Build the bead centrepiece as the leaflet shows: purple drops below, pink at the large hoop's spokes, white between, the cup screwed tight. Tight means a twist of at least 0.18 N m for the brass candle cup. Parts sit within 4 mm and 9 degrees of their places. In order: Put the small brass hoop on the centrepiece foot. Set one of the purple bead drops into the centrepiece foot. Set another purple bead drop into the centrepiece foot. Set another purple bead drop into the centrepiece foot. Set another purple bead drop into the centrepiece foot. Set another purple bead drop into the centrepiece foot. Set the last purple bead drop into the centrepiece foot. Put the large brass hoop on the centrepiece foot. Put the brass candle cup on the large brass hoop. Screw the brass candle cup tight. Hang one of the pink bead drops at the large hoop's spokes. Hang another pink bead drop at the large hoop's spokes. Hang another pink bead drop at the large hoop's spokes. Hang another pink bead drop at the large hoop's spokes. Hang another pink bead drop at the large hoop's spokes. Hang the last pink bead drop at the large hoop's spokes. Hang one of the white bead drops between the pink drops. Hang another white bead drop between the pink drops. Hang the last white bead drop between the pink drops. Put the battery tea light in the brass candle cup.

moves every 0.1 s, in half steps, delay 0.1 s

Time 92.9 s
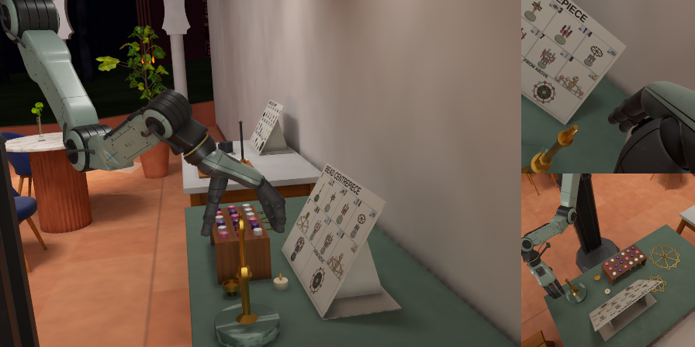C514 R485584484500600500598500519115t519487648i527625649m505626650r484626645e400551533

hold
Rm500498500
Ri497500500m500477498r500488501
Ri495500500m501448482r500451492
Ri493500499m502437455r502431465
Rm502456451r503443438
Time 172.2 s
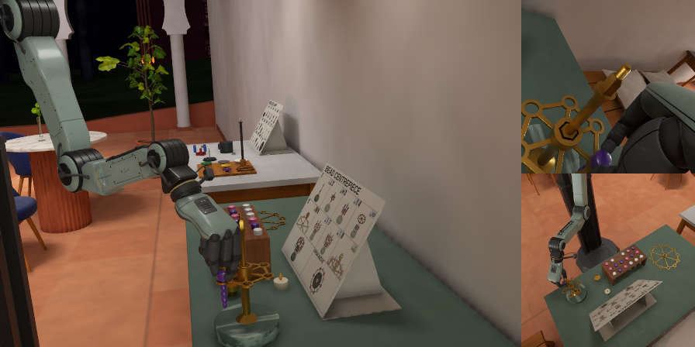C514 R474610488501600501572500431007t520539649i521576650m508554576r486551567e382569559

hold
hold
Rt500504499i501496499
Rt500499500i500499500
Ri500501500
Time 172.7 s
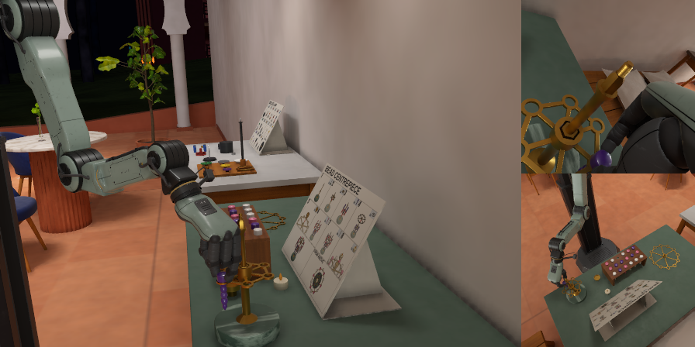C514 R474611488501600500572500431007t520538649i521576650m508554576r486551567e382569559

hold
Rt500499500i500501500
Ri499501500
Rt500495500i499505500m500500501r500500501
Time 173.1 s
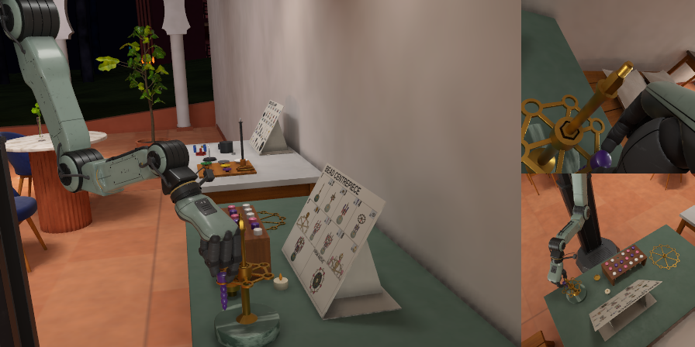C514 R474611488501600500572500431010t519537649i521577650m508554576r486551567e382569559

Rt500492500i499507500m500501504r500498506
Ri499505500m500499508r500497508
Ri500502500m500496507r500497508
Rm500499507r500499506
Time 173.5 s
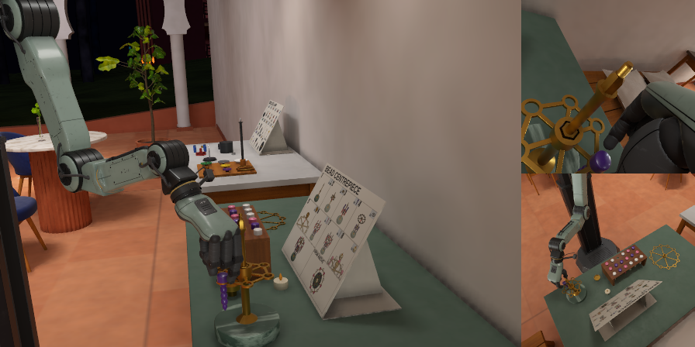C514 R474611488501600500572500431020t519529649i520584650m508553582r486549574e382569559

Rm499500506r500500504
hold
Rr500500501
Rr500500501
hold
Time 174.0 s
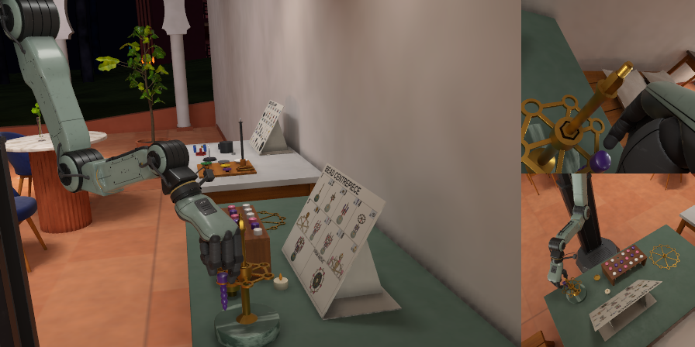C514 R474611488501600500572500431020t519529649i520584650m508552589r486548579e382569559

hold
R500492500
R498480500498500500500
R498462500498500498500
R498446502t500499500i499500500
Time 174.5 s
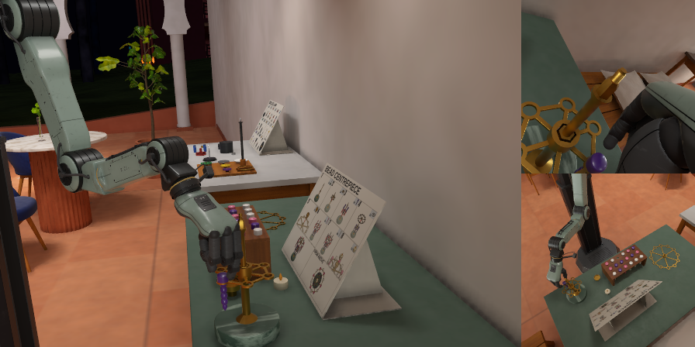C514 R474608488501600499572499431020t519529649i520584650m508552589r486548580e382569559

R498430500498500498500
R498420500
R500416502
R503416506
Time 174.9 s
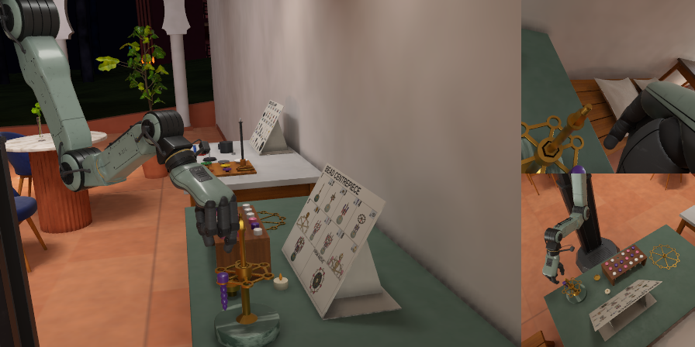C514 R473592488502600498572497431021t519528649i520585650m508552589r486548580e384568557

R501424522
R500438540500498500500
R504464562500496500500
R504488576502496502500
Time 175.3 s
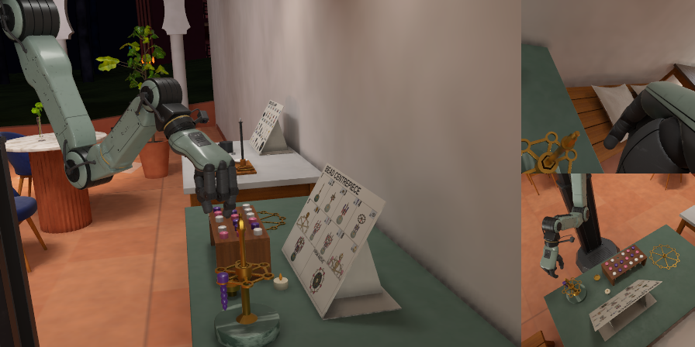C514 R474576495503600498573496431021t519528649i520585650m508552589r486548580e388566556

R505498582502496502500
R509498582500496500500
R507498584500496500500
R505498586502496502500
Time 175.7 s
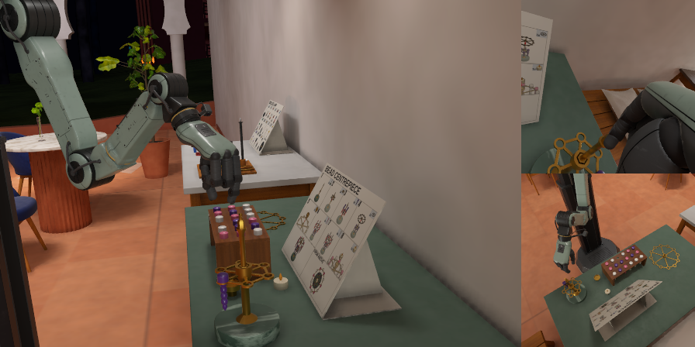C514 R475576513503600498575496434021t519528649i520585650m508552589r486548580e386569563

R503500587502494502500
R503504583
R505514580502494500500
R507522580502494500500
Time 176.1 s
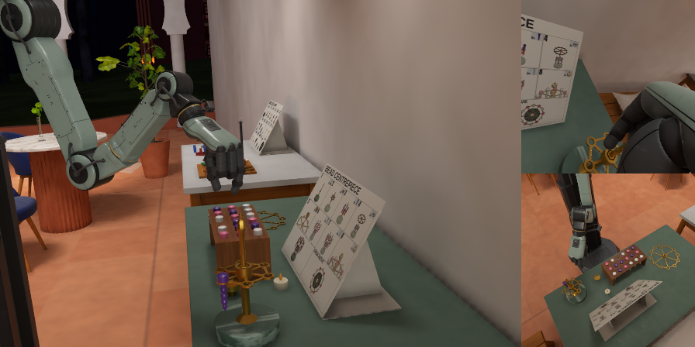C514 R476576532503600498577497436021t519528649i520585650m508552589r486548580e383571571

R506530578500494502500
R506536578500494500500
R506544574502494500500
R503548570
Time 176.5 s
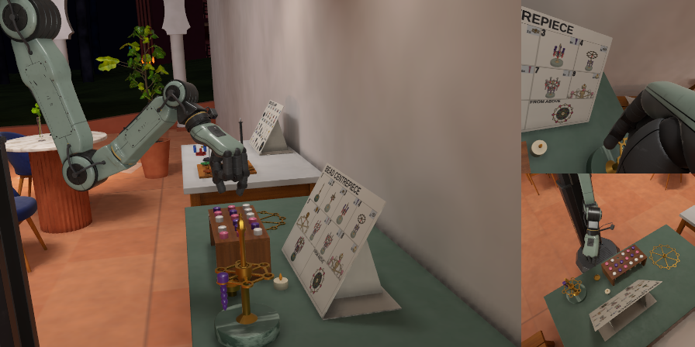C514 R477583550503600498580497440021t519528649i520585650m508552589r486548580e378573577

R503548568502496500500
R503550568
R504550566500496500500
R504554564
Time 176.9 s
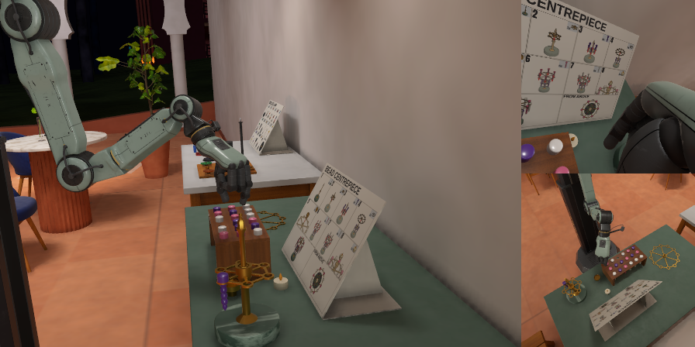C514 R478594565502600498581497442021t519528649i520585650m508552589r486548580e372575582

R505558558
R504562550
R501562534
R500556514502498498500
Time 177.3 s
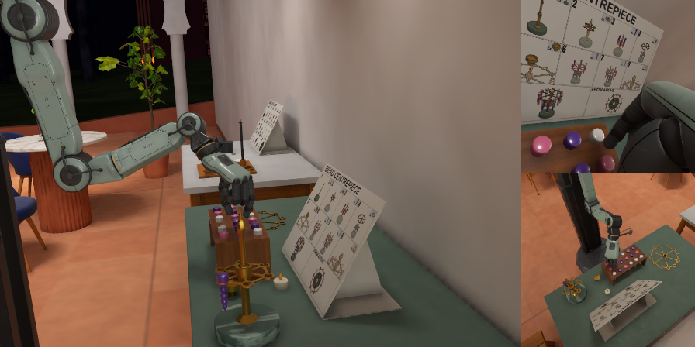C514 R479608577502600498582497442021t519528649i520585650m508552589r486548580e368575584

R498540502
R498524500
R500512500
hold
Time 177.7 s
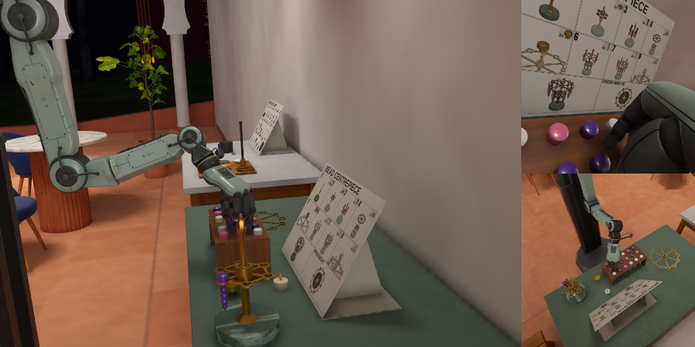C514 R479616578503600499582497443021t519528649i520585650m508552589r486548580e365576584

hold
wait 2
R500502500t500501500i500499500
R500504500t500502500i500498500
R500504498t501504499i501495499r500500499
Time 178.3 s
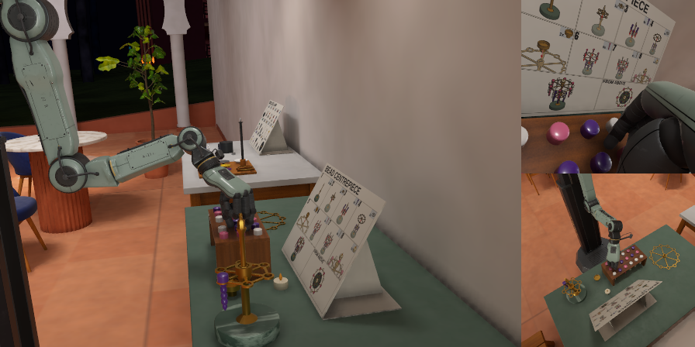C514 R479616578503600499582497443021t519528649i520585650m508552589r486548580e365576584

R498504498t500501500i500498500r500501500
Rt500503500i500496500r500500501
Rt500505500i501494500r500500501
Rt500508500i501494500
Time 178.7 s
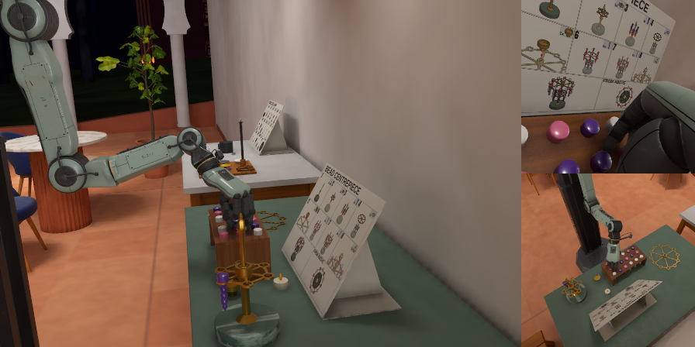C514 R478616578503600499582497443016t520531648i520581650m508552589r486548580e365576584

Rt500510500i501495500
Rt500504500i500495500
Rt500501500
Rt500503499i500496499r500500499
Rt500506498i501494498m500500496r500500496
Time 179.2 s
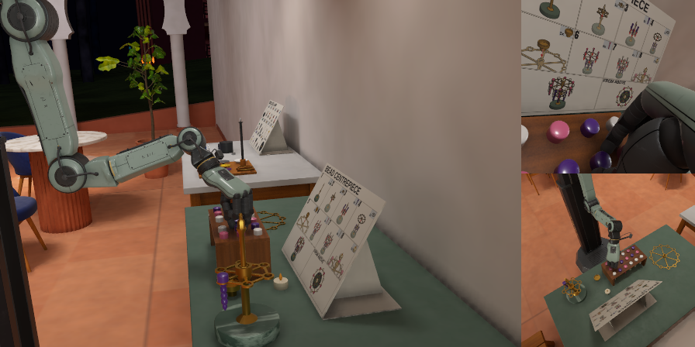C514 R478616578503600499582497443008t520536649i521575651m508552589r486548580e365576584

hold
Rt500508498i500494498m501500496r500500496
Ri500494499m501500496r500500497
Rm500500496r500500497
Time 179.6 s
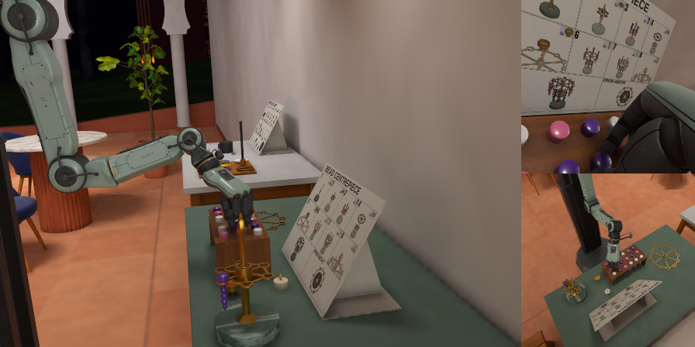C514 R478616578503600499582497443007t520536648i521573650m508552585r486548576e365576584

Rm500500496r500501497
hold
Rm500501497r500501497
R500500500
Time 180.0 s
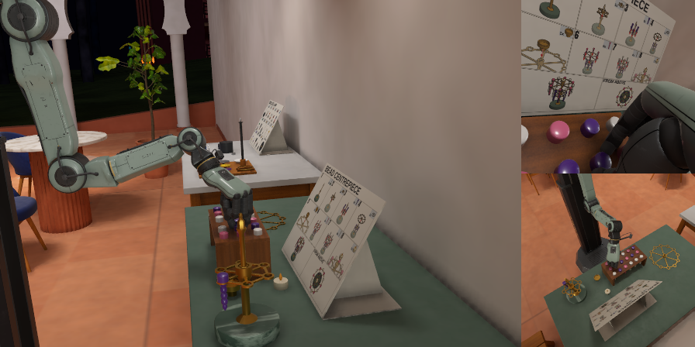C514 R478616578503600499582497443007t520536648i521573650m508553580r486549572e365576584

R500490500
R500474500i501494498m500500499r500501499
R500454500
R500438500
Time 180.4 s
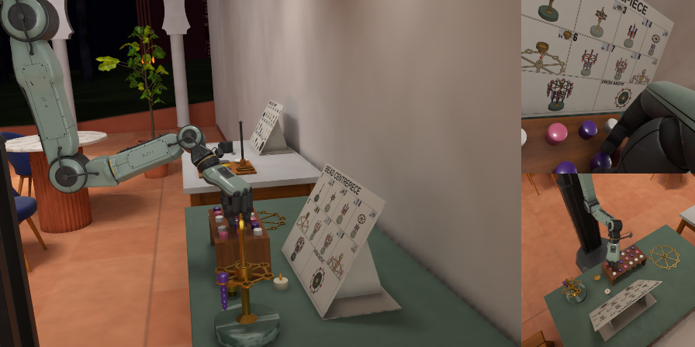C514 R478614578503600499582497443008t519537648i521574651m508554578r486550570e365576584

R500424498
R500418490
R506420477500498502500
R510428462500494502500
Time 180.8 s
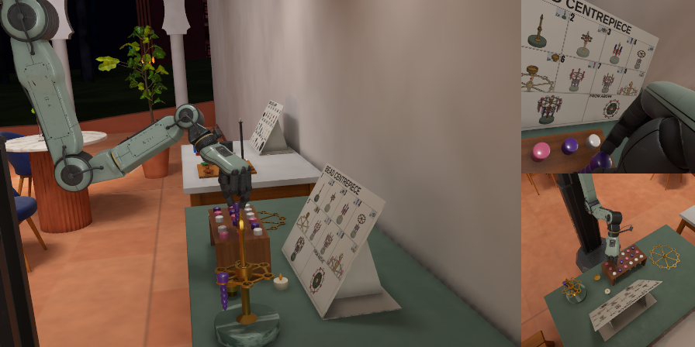C514 R478598577504600499582496443008t519537648i521574650m508553578r486551569e370575584

R514438447500490502500
R517448439500488500500
R518456432498486500500
R519464426498486500500
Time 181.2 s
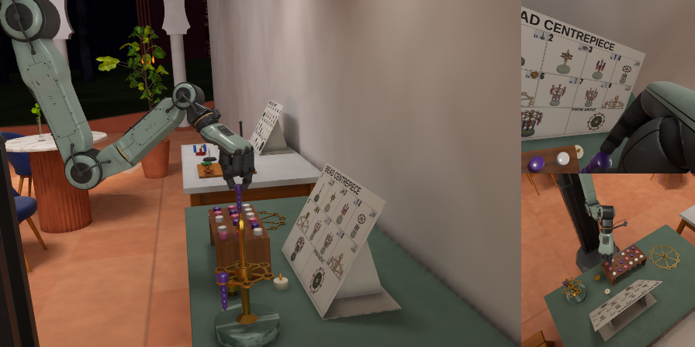C514 R481584566503600499586497449008t519537648i521574650m508553578r486551569e378573581

R518472422500486500500
R516478421500484500500
R516484421500484500500
R518490418500484498500
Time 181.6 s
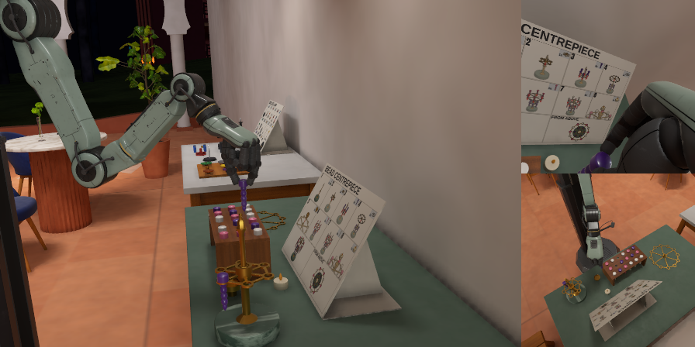C514 R485577549502600499591498460008t519537648i521574650m508553578r486551569e386571574

R519496418500484498500
R519500418498486500500
R519500418498486500500
R519500418500484498500
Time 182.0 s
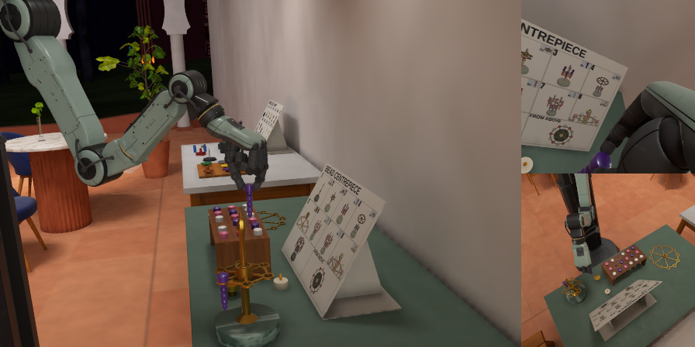C514 R489576531502600500596498471008t519537648i521574650m508553578r486551569e392567565

R519500416500484498500
R517500416500486500500
R515500417500488498500
R511502417500490498500
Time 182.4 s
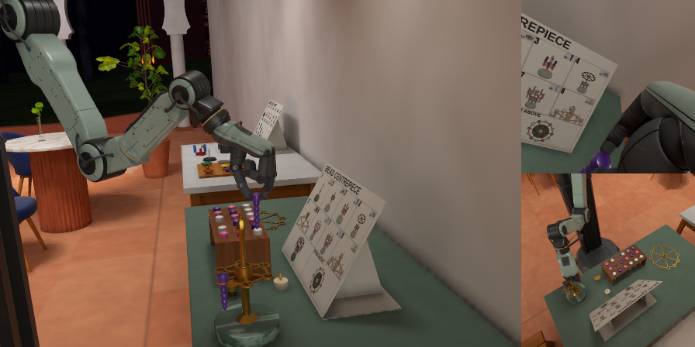C514 R494576512502600500599498483008t519537648i521574650m508553578r486551569e398561553

R507500418498492500500t502507499
R496500422498492498500
R475500431500494498500
R463514443500496500500
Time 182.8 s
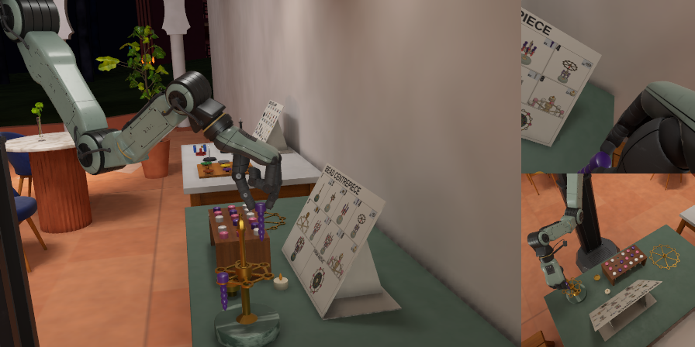C514 R495577494503600500600497491007t520537649i521574650m508553578r486551569e402554542

R463536457
R472554474
R488558490498500498500
R496550499
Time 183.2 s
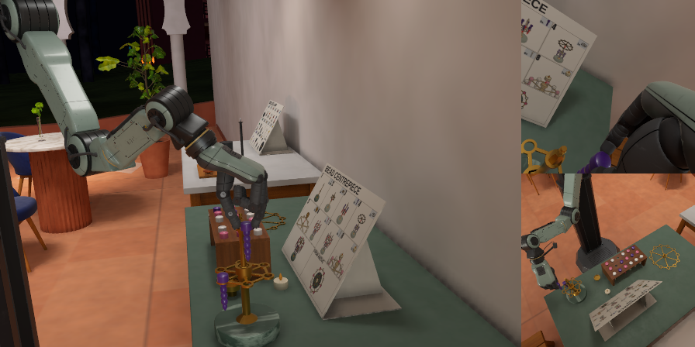C514 R488584484503600501600497493007t520537649i521574650m508553578r486551569e398555538

R498534502
R498516500500500500500
R498506500
hold
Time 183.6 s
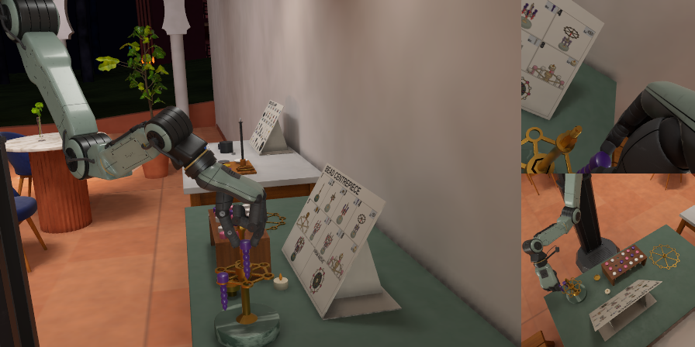C514 R487592484503600500600497493007t520537649i521574650m508553578r486551569e396557540

hold
hold
R500502502
R498508502
R498516502
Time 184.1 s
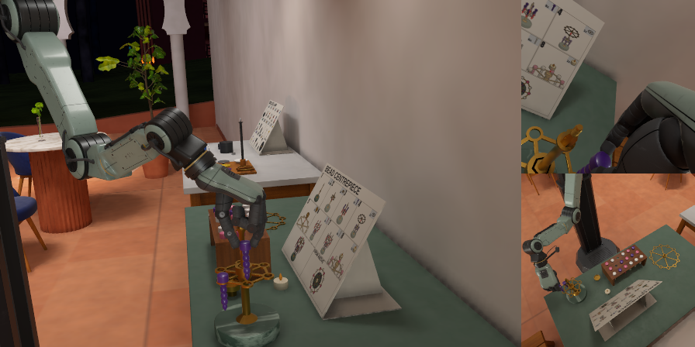C514 R487592484503600500600497493007t520537649i521574650m508553578r486551569e395557540

R498522500
R498528500
R500532498
R500534498
